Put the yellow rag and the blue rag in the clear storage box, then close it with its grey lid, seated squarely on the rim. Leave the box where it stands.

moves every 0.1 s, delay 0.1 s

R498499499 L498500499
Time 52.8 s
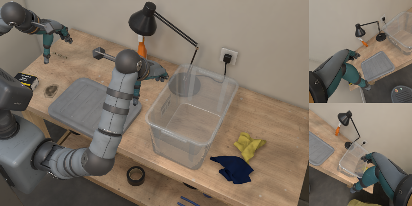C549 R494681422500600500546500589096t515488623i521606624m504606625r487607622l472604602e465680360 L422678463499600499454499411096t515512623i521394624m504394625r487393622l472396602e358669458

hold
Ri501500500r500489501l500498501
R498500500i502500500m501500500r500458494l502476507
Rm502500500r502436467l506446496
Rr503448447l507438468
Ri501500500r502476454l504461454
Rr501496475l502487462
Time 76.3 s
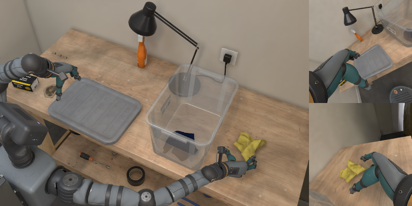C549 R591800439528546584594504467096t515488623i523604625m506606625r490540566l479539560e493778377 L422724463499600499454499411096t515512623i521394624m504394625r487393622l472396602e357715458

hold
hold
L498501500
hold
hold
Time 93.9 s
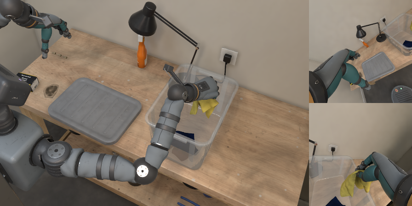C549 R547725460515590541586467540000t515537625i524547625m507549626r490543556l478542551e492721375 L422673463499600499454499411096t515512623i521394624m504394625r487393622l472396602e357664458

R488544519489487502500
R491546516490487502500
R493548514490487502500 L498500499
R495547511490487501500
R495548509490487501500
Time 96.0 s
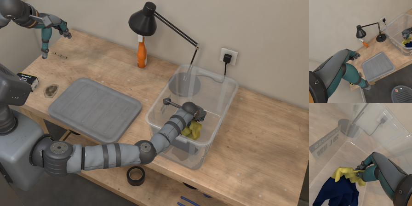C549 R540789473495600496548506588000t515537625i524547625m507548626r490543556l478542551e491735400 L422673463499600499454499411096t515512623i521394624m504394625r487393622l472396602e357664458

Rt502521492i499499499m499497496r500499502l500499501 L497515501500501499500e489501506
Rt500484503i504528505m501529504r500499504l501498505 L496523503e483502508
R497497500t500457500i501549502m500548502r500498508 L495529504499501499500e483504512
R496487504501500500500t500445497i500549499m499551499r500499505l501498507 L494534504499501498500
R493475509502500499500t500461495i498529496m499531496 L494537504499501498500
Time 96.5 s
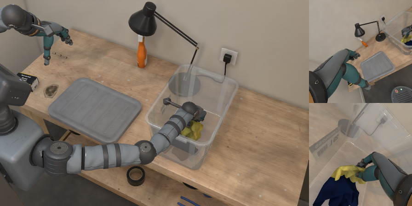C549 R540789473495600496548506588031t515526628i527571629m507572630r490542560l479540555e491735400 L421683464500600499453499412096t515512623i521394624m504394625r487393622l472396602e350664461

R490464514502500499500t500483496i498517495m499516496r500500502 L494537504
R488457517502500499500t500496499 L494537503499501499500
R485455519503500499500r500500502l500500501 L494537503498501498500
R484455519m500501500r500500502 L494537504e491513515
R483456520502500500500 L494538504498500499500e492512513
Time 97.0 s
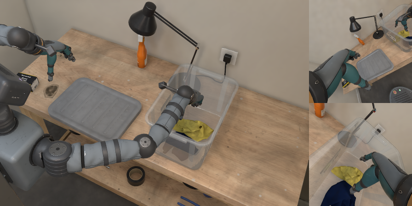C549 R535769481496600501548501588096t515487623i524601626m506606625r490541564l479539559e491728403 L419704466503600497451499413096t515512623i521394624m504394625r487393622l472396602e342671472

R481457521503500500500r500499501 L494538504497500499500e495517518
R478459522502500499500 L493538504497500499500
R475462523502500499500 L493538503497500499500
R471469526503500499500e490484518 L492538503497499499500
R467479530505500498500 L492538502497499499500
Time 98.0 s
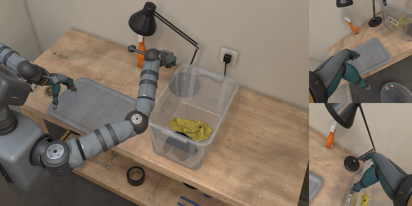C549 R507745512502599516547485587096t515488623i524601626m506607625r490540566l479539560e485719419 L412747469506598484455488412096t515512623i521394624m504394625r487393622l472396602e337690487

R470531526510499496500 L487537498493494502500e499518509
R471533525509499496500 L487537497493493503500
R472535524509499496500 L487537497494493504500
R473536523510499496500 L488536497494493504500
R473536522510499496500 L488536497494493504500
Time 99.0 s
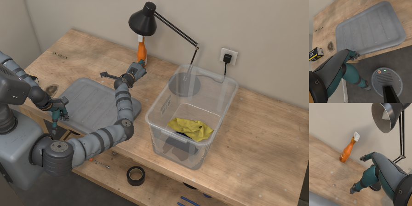C549 R478783542514585550539449577096t515488623i524602626m506607625r490540566l479539560e469747432 L399788467501592462480463409096t515512623i521394624m504394625r487393622l472396602e339712495

R487521512506500497500 L495517499499497502500
R493511505 L498508499
L500502498
L500500498500500500500
hold
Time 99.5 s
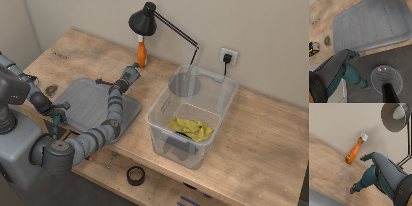C549 R472793549517580557536441572096t515488623i524602626m506607625r490540566l479539560e458755437 L397796466500591460485460410096t515512623i521394624m504394625r487393622l472396602e340717496

L500499499
hold
R500498498
R501498497
R502498497 L500500499
R501499497
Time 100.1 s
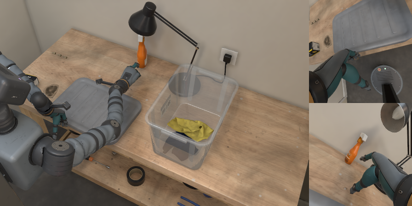C549 R472793549517580557536441572096t515488623i524602626m506607625r490540566l479539560e458754437 L397796466500591459485460410096t515512623i521394624m504394625r487393622l472396602e340716496

hold
hold
Lm500501500
Li498500500m500515500r500508501l500501501
Li496500500m500547485r500538496l502520507
Li495500500m501556465r502563471l505552499
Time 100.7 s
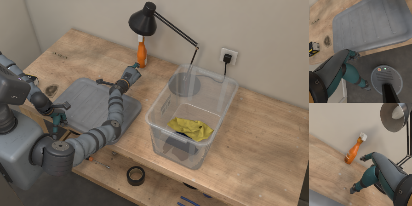C549 R473793549517580557536441572096t515488623i524602626m506607625r490540566l479539560e458754437 L398796467500591459485460410094t515512623i519394624m504413624r487405623l472400605e340717496

Lm502543453r502555450l507563472
Li498500500m502519463r502529451l505543452
Lr501506472
Ll500500481
Lr501499497
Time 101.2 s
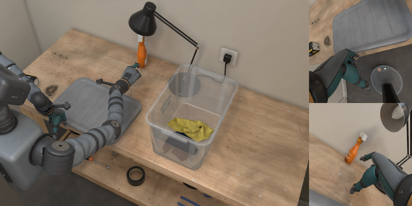C549 R473793549517580557536441572096t515488623i524602626m506607625r490540566l479539560e458754437 L398796467500591459485460410072t515512623i516395624m506456575r490460569l478461563e340717496

R499503497 L500504499r500500498l501500498
R498510497 L500511500
R498515496 L501515501r500500499
R497515494 L502516502
R497512493 L502513503
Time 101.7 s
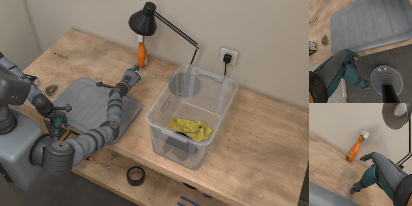C549 R472799548517580557536441572096t515488623i524602626m506607625r490540566l479539560e456757436 L398802468500591459485460410072t515512623i516395624m506457575r490460566l479461560e341721496

R496507492 L502508504
R498504492e503500498 L501504504
R502501492499500500500e505496499 L498502504500500499500
R506500490497500500500e508497496 L493500507501500497500
R509500485495501501500 L489500511501500495500
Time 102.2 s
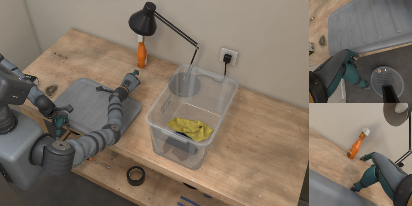C549 R472801545517581556536442573096t515488623i524602626m506607625r490540566l479539560e458758434 L398804470501591459485460410072t515512623i516395624m506457575r490460566l479461560e340722496

R511501479493501501500 L487501516502500493500
R512502474492500501500 L485501520502499492500i500498499
R511503472491500502500 L486502522503499491500i500497499
R508503471491500502500t500497499 L489502524504499491500i500496499
R505504472491500502500 L490502524504499492500e469506488
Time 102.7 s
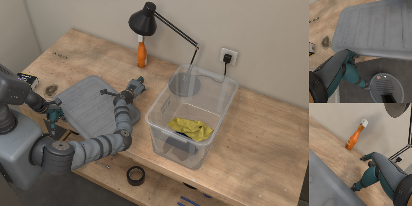C549 R478803532516589544538454580096t515490624i524602626m506607625r490540566l479539560e469756426 L391805481515592463480466408071t515512623i515396624m506457575r490460566l479461560e321723492

R503504472491499502500 L492502524504499491500i501497499
R500503472491498502500t501497499 L494503524505498491500
R498503473490498502500t501497499e513488489 L496503525505498491500i501496499
R496504474490497503500e512486492 L498504524505498490500
R493504474489496504500t502497499e510489492 L500504525506498490500
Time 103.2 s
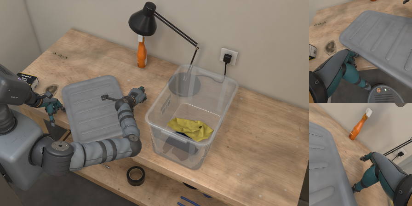C549 R479806516511595528537470588096t514488623i524602626m506607625r490540566l479539560e479752417 L388807496531591471478477405072t515512623i515394624m506457575r490460566l479461560e307726486

R490505475488496504500e507491494 L503505525507497491500i502498499
R487505476489495504500e506491496 L505505525508497490500
R487505479489494503500t502500500 L507505521507497491500i502499500
R487504482490494503500 L507504517506497492500
R488503487492495503500 L507503513505498494500i501501500
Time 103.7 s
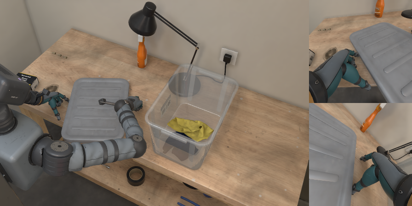C549 R472809503504600508529492595096t515486622i524602626m506607625r490540566l479539560e483746413 L391809510548587485481493402073t515512623i516392623m506457575r490460566l479461560e305732483

R492502492495497502500t502500500 L505502508504499496500
R495501495497498502500t502500500 L503501504i500501500
Rt502501501 L501500500501500499500i500501500
hold
Li501503501
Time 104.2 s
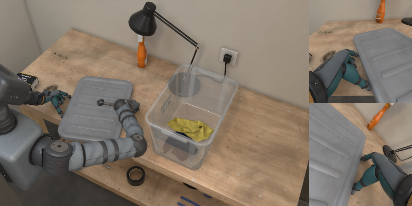C549 R469810500500600501524499597096t515487623i524602626m506607625r490540566l479539560e484745413 L393810514553584489482499402073t515512623i515393623m506457575r490460566l479461560e306735483

Rt502501500 Li501505502
L500500499i501507503
R500500499 Li501509503
R500501500t502502501 Li501509502
Li501508502
Rt501501500
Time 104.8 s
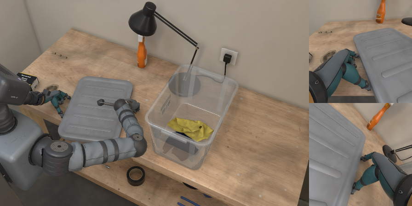C549 R469810500500600501524499597096t515487622i524602626m506607625r490540566l479539560e484745413 L393810514553584490482499402069t515512623i515400625m506457575r490460566l479461560e305735483

Rt501500499 Li501504501
Rt501499499 Li501504501
Rt502498499
Rt502497499
hold
hold
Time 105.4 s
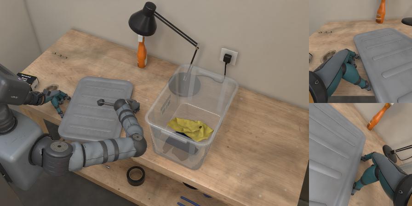C549 R469810500500600501524499597096t514485621i524602626m506607625r490540566l479539560e484745413 L393810514553584490482499402067t515512623i515404626m506457575r490460566l479461560e305735483

hold
hold
Li501502500
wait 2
Rt503500500 Li501502501
Li501503501
hold
Rt503499500
Rt503500500 Li501502501
hold
Rt503499500
Rt503500500 Li501501500
Li501500500
Li501499499
Rt502500500 Li501498499
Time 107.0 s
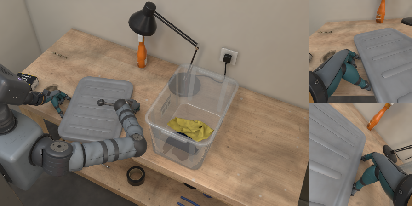C549 R469810500500600501524499597096t515484620i524602626m506607625r490540566l479539560e484745413 L393810514553584490482499402067t515512623i515404626m506457575r490460566l479461560e305735483

hold
hold
Rt503500500 Li501501501
Li501502501
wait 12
R497499500 L502500498
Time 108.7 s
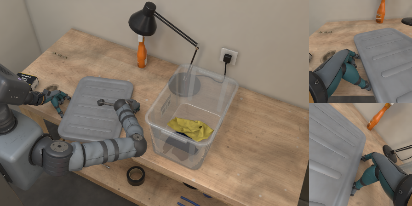C549 R469810500500600501524499597096t515484620i524602625m506607625r490540566l479539560e484745413 L393810514553584490482499402068t515512623i515402626m506457575r490460566l479461560e305735483

R495499500 L505499497
R493499500 L507499497
R492500500i501505498 L508500497
hold
R493498501i503506498 L506499496t503500501
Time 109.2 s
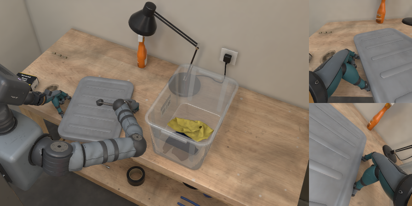C549 R469810500501600501525499597096t512484620i521603625m506607625r490540566l479539560e483745414 L394810514552585490483499401068t512512623i513402625m506457575r490460566l479461560e307736484

R493492501 L505493496t504500501i504502501
R494484501i504506498 L505485496t505500501i505502501
R495474499501500500500i504505498 L507473496
R496466497 L508465495t506500500i506503501
R498460495501501501500i504503499 L510460495501503498500t507500500e499479502
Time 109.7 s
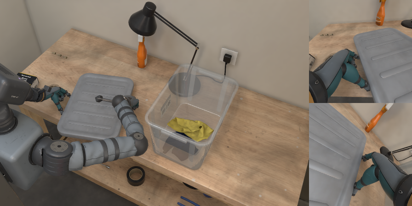C549 R469800500501600501525499597096t511485620i522607624m506607625r490540566l479539560e485741412 L395800514552585490484499401068t512512623i513402625m506457575r490460566l479461560e304731483

R499458494501502501500t507499500i505503499 L512457496501504498500i506503501e499478502
R500457494 L512455497501504499500t507500501
R499459495501501500500i505502499 L512457496501504499500t509500501i507503502
R498465496501501500500 L511464495501504499500i506504502
R497474497t508498500i505501499e502488500 L509472495
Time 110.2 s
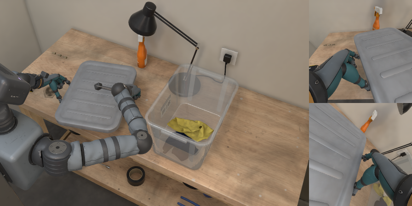C549 R472781497502600502529497596096t511486620i523607624m506607625r490540566l479539560e488734409 L398781514552585490480500402068t514512623i515402626m506457575r490460566l479461560e303723483

R495485499501500501500e500493503 L507483496500503498500
Ri505502500e499497504
Li506503501
Ri505502500 Li506502501
hold
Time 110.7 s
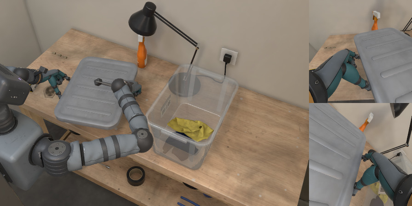C549 R473776496501600503530497595096t511485620i523606624m506607625r490540566l479539560e489730408 L398776514552585489479500402068t515512623i515402626m506457575r490460566l479461560e302720482

hold
Lt508501500i506501501
Rt509499500i505501500 Li506501500
hold
L506497495i506500500
R495492498t509499500 L508490495
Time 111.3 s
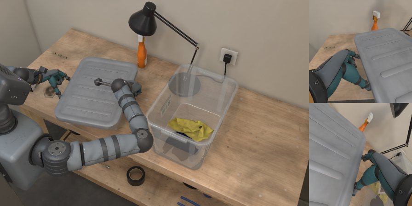C549 R473776496501600503530497595096t511485620i523606624m506607625r490540566l479539560e489730408 L398776514552585489479500402068t515512623i516401625m506457575r490460566l479461560e302720482

R497482496 L511480494501503499500i505501501
R501472492501501500500 L516470492501504499500e510485506
R506465488501502501500i506500500 L521463490501505498500e513481507
R512464484501502501500 L528461487501505498500i505502501
R517465481501502500500 L533463485501505499500
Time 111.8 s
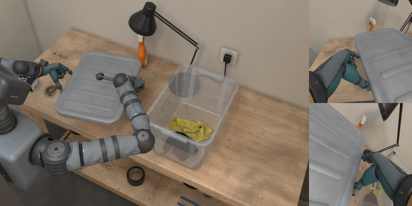C549 R477763492501600503534496594096t511485620i524606624m506607625r490540566l479539560e491726405 L404763512552585488476501403068t515512623i516401625m506457575r490460566l479461560e304715483

R521467478500502501500 L537466483500506499500
R522469476500503501500 L539468481500506499500
R523470476500503500500i505500500 L540469481500506498500e536477509
R523472477500502500500 L540470481500506498500t509501500
R524475477500502500500 L540473480501506498500
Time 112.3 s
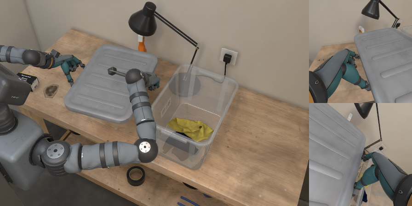C549 R494747479502600504541496591096t511485620i524606624m506607625r490540566l479539560e493720393 L422747505550585484469501405068t514512623i516402626m506457575r490460566l479461560e319704489

R525478476500502500500t509499501 L542477479501506498500
R527482476500502500500 L543482478500505497500
R528486477501502500500 L543487477500505497500e542489501
R528491478501501499500t510498500i506499500 L543492477500505497500t510500500e543491499
R529496479501501499500 L543496477501504497500e544496497
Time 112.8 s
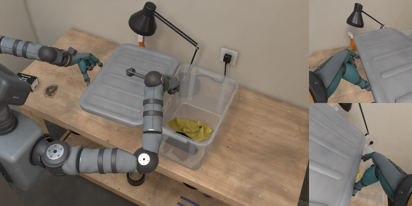C549 R513737465502600504547495588096t511485621i523606624m506607625r490540566l479539560e493719383 L443738496550585481462502408069t514513623i515402626m506457575r490460566l479461560e338696490

R529500480501501499500 L543501476501504497500i505500500e544501496
R528503480500500498500i506501499 L542504476e543503495
R528504481500500498500 L541505476500503496500e543505493
R528504481501500499500i506500500 L541505476500503496500e542507490
R528504482501500499500i505497501 L541506476500503496500i505501501e542509488
